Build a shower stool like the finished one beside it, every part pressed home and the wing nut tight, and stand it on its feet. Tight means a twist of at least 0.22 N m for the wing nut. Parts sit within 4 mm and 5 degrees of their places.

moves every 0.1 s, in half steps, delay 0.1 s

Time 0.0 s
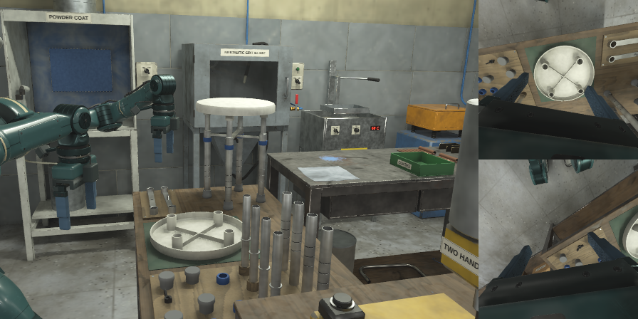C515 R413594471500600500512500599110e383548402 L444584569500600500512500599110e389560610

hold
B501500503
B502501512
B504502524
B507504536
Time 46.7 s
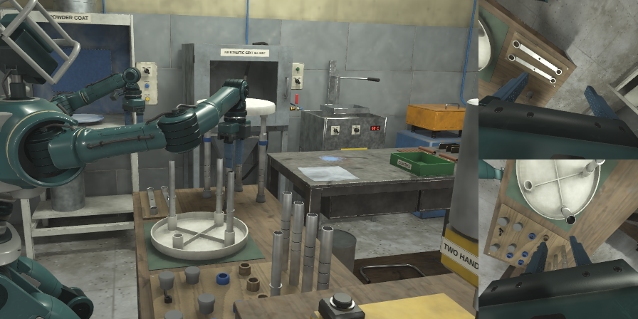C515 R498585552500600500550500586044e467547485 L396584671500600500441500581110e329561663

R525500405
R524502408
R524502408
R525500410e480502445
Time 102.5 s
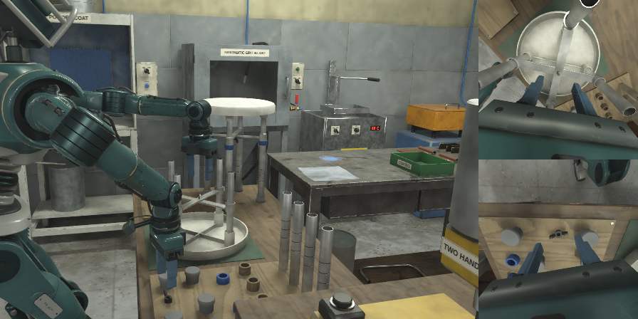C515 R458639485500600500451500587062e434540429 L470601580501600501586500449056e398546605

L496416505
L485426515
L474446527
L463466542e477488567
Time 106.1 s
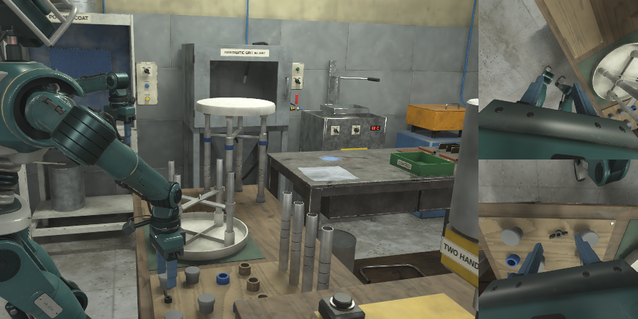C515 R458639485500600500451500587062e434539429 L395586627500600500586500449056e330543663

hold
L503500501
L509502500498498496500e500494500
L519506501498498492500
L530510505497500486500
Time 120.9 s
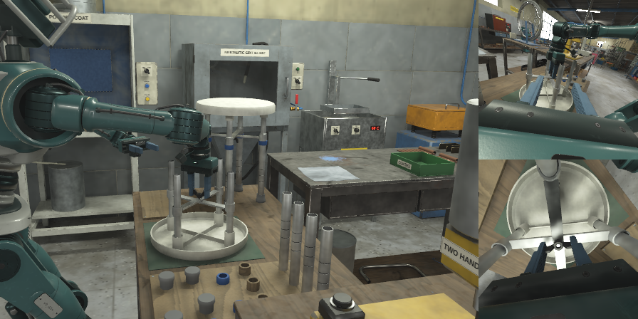C515 R469618579500600500410500543044e467548505 L420592626568500427427501432056e318554662

R500504500500584500500
R502504499500594500500
R502504499499596498500
R502504499499596498500
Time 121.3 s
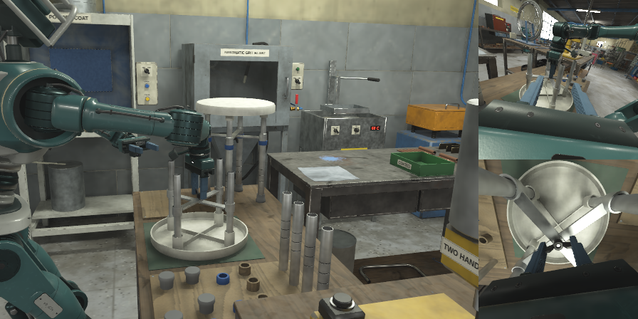C515 R469618579500600500451500587044e467549505 L421591626568500427427501432056e318554662

R502504499500596500500
R502504499499596498500e500500500
R502504499497596499500
R502504499498596501500
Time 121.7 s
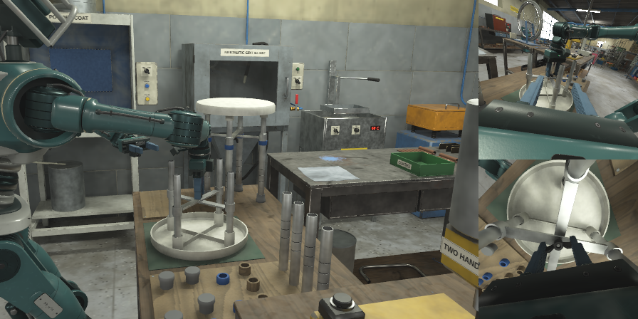C515 R469618579500600500518500598044e467549505 L420592626568500427427501432056e318554662

R502504499500592500500
R501504497499576498500
R501504497500556500500
R501504497500530500500
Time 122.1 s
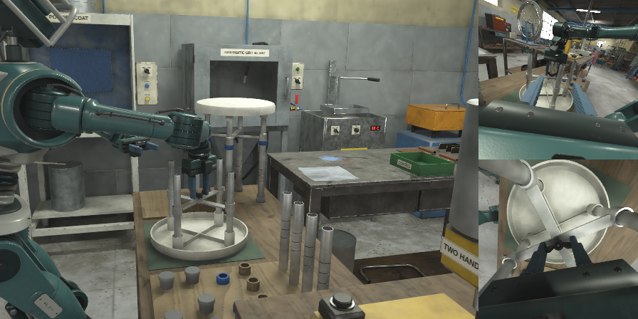C515 R470618579500600500571500571044e467550505 L421591626568500427427501432056e318554662

R501504497498512501500
hold
hold
hold
R499504498500504500500
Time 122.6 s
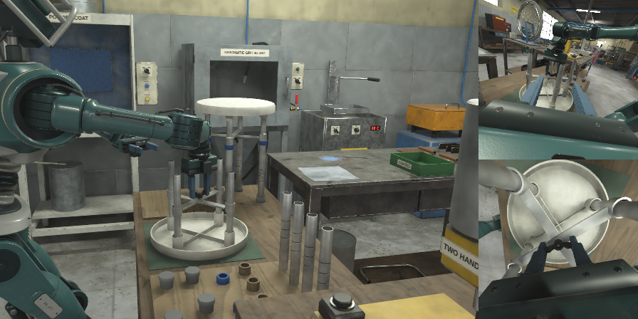C515 R470618579500600500577500564044e467551505 L421591626568500427427501432056e318554662

R499504498500522500500
R499504498498544501500
R499504498498572501500
R501504497500596500500
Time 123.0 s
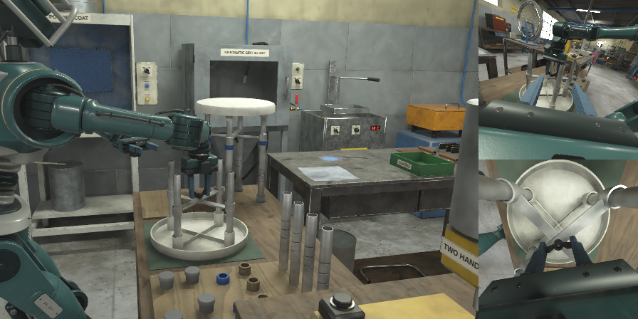C515 R470618579500600500589500545044e467551505 L421592626568500427427501432056e318554662

R501504497500604500500
R501504497498606501500
R499504498498608501500e498502501
R499504498500608500500
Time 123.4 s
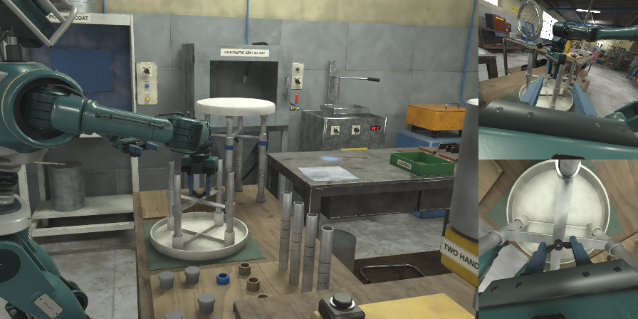C515 R470618579500600500596500471044e466552505 L421592626568500427427501432056e318554662

R499504498500606500500
R499504498498606501500
R499504498498606501500
R497504499500606500500
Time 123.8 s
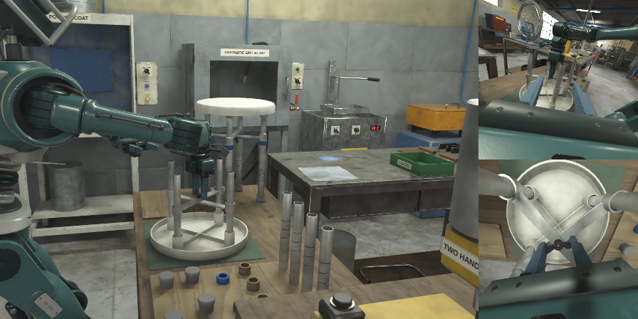C515 R470618579500600500548500412044e466553505 L421592626568500427427501432056e318554662

R497504499500606500500
R497504499498606501500
R497504499498606501500
R498504501500604500500
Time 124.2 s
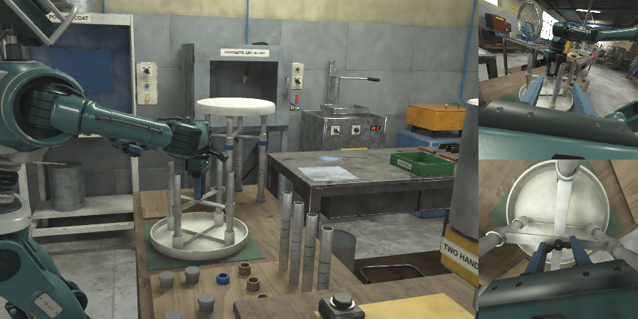C515 R470618578500600500471499404044e466555504 L421592626568500427427501432056e318554662

R498504501500606500500e500506500
R498504501500604500500
R498504501500584500500
R498504501500562500500
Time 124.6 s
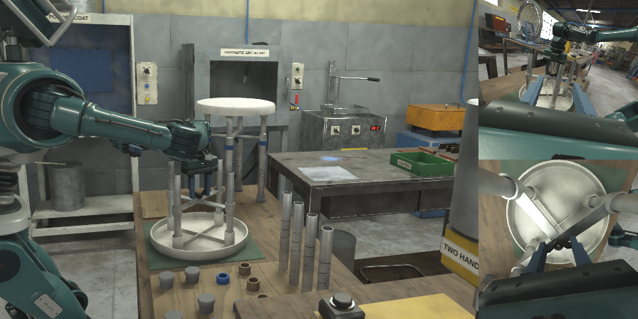C515 R470618578500600500413500450044e466557504 L421592626568500427427501432056e318554662

R498504501500534500500
hold
hold
R498500501500498500514
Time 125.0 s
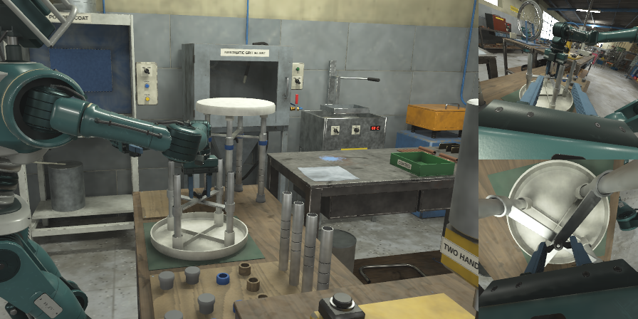C515 R469618579500600500405500470044e465558504 L421591626568500427427501432056e318554662

R499498503500498500510
R501498502
R500498500500500500500
hold
hold
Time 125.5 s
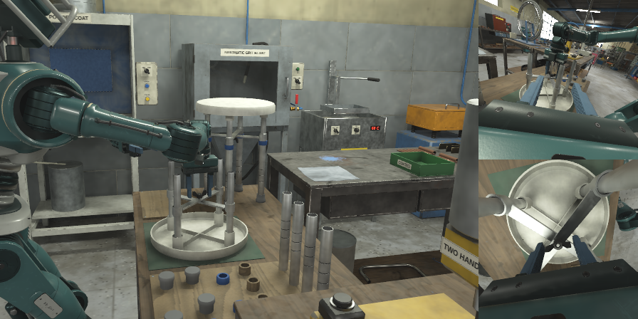C515 R469618579500600500405500469054e465558504 L421591626568500427427501432056e318554662

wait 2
R503500501500478500500
R503500501500452500500
R500500500500426500500
R498500501500406500500
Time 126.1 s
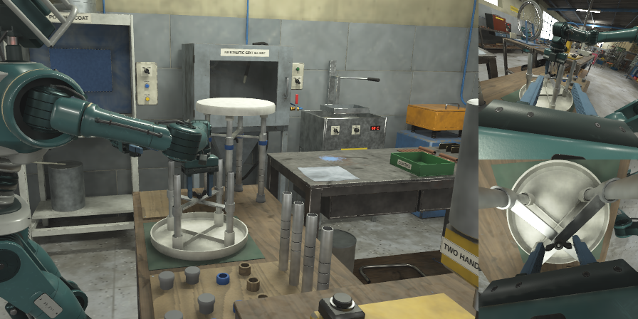C515 R470618579500600500411500454054e465557504 L421591626568500427427501432056e318554662

R500500500500396500500
R500502500500394500500
R499502498500394500500
R499500498500394500500
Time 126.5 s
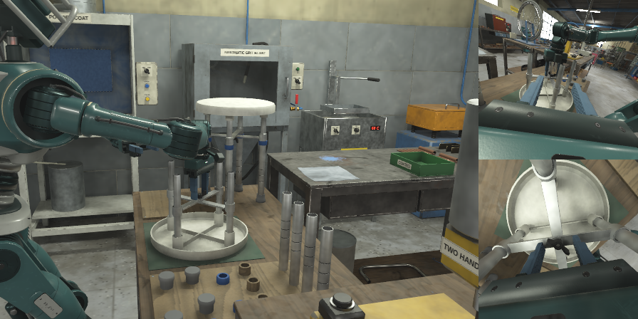C515 R470618579500600499465499406054e466556504 L421592626568500427427501432056e318554662

R500498500500394500500
R500498500500394500500
R500500500500394500500
R500500500500394500500
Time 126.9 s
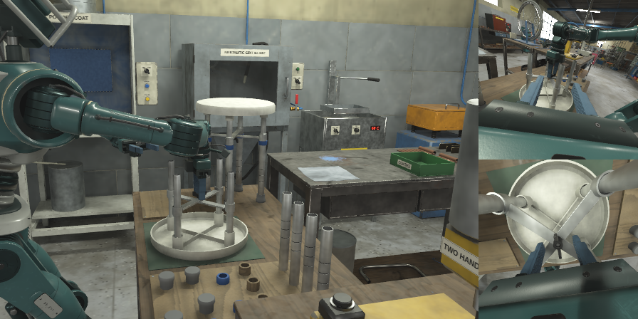C515 R470618579500600500542499409054e466554504 L421592626568500427427501432056e318554662

R500500500498394501500e502486504
R500500500499394503500
R500500500501394502500
R500500500500398500500
